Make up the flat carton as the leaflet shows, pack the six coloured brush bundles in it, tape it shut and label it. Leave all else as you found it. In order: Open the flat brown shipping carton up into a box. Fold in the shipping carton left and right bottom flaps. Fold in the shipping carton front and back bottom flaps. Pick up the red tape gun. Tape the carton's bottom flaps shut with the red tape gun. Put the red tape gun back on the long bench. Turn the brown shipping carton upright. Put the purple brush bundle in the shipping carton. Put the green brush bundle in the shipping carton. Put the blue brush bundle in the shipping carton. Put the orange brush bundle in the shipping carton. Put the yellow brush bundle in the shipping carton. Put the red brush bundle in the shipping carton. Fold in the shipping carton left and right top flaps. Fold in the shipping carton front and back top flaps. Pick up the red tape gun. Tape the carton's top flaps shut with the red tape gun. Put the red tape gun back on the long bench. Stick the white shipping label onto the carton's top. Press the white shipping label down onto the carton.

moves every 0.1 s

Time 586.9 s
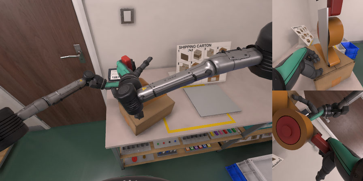C546 R503562349553497585419528552039t488486616i520540565m505540565r491535562l480533561e573523303 L488617348547580464417527452027t515474624i521432625m504432626r488431622l472429609e410570283 E500545

R489503494501501498500 Lt489505500
R491502496 Lt489506500
R495503499
hold
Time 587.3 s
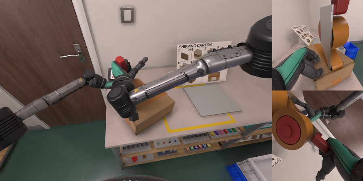C546 R499562346554496584420529552039t488486616i520540565m505540565r491535562l480533561e569523304 L488617348547580464417527452027t515474624i521432625m504432626r488431622l472429609e410570283 E500545

hold
R499503500
R497503498 Lt488506500
R495502498
R495501499501500498500
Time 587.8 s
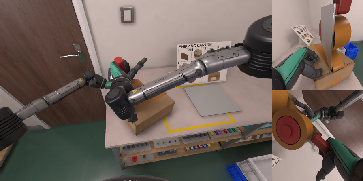C546 R498562345554496584420529552039t488486616i520540565m505540565r491535562l480533561e568523304 L488617348547580464417527452027t515474624i521432625m504432626r488431622l472429609e410570283 E500545

R496500500
R497498500502500497500
R496497499
R495496499502500497500
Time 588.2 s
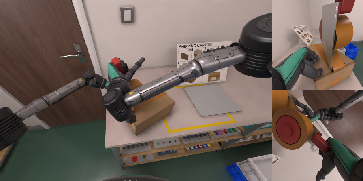C546 R497561344553493584421530553039t488486616i520540565m505540565r491535562l480533561e566523305 L488617348547580464417527452027t515474624i521432625m504432626r488431622l472429609e410570283 E500545

R494495498502500497500
R492495496503500495500
R489497494504500494500
R486498492504500493500
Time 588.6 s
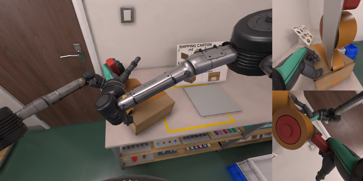C546 R493559342553485584423533554039t488486616i520540565m506540565r491535562l480533561e560522305 L488617348547580464417527452027t515474624i521432625m504432626r488431622l472429609e410570283 E500545

R483498490504500493500i502503498m500501499r499503496
R481498489503500494500i502504498m500502498r498503496
R481499489503500494500 Lt488506499
R482499490504500493500i501503497m500503496r498502494
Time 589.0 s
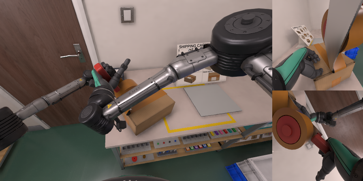C546 R486558337551475583426536557040t488486616i521542566m506540566r490535563l480533561e550523305 L488617348547580464417527452027t515474624i521432625m504432626r488431622l472429609e410570283 E500545

R483500490504500493500i501503496m499503495r498502493e481511499
R484501490504500493500i500502495m499502494r499501492e484518499 Lt487507500
R484502491504500493500e486520499
R484501491504499493500e485516497 Lt487507500
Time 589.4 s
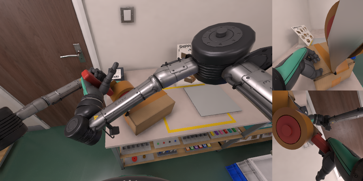C546 R479557332548465580430540559039t488486616i521541565m505540565r490535562l480533561e542529304 L488617348547580464417527452028t515475624i521432625m504432626r488431622l472429609e410570283 E500545

R484505491504499493500e485519497
R484503491504500493500i500501498m501500499r500504497e486521496
R484506491504500493500i500502497m501501499r501504497e491536495
R484505490504500493500i500503496m501502498e493538493
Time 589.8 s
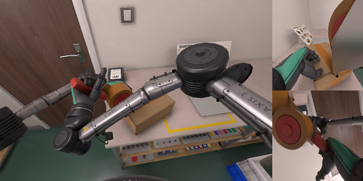C546 R471559328544456578434542562039t488486616i521541565m506540565r491535563l480533561e537539303 L488617348547580464417527452028t515475624i521432625m504432626r488431622l472429609e410570283 E500545

R485508491504500493500i499503496m501502497r501503495e491531492
R485507491504499493500i499502495m500503495r500502493e489521492
R486507492504499493500m499502494r499501492e489517493 Lt488506500
R487508493504499492500e490517492
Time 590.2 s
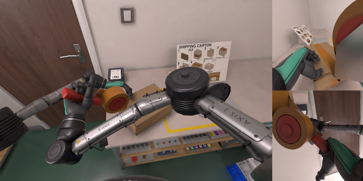C546 R465562323540447575438544564039t488486616i520541565m506540565r491535562l480533561e533550299 L488617348548580464417527452028t515475624i521432625m504432626r488431622l472429609e410570283 E500545

R487510493505500492500i501501499m499500499r499503496e490518491
R487510493505500493500i502502498m500500499r499503496e490518489 Lt488507500
R487512493504500493500i502503497m500501498r498503496e491519489
R487513493504499493500m500502496r498502494e492518489 Lt489506500
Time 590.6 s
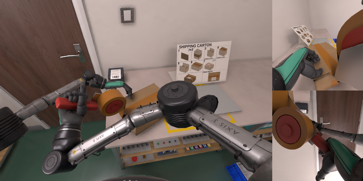C546 R459566319535439571442546568039t488486616i521541565m505540566r490535563l480533561e528558295 L488617348548580464417527452028t515474624i521432625m504432626r488431622l472429609e410570283 E500545

R488515494504499492500i501502495m500503495e493519488
R490514494504499493500i500502495r499502493
R494510497502500495500e496511492
Lt490507500
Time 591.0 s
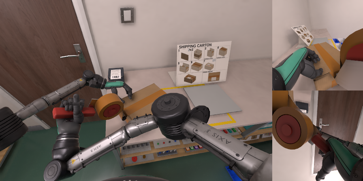C546 R455571316529432568446547570039t488486616i521541565m506540565r490535562l480533561e526564290 L488617348548580464417527452027t515474624i521432625m504432626r488431622l472429609e410570283 E500545

hold
R501498502500499499500
hold
hold
